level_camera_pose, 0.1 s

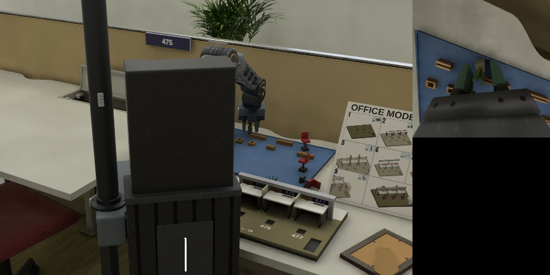R 168 771 1932, 0 96 28, 100 0 0, 36. Base. Camera 812, 0 39 92, 100 0 0
R542693733500596528600500500036 B500500500

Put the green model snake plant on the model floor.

hold
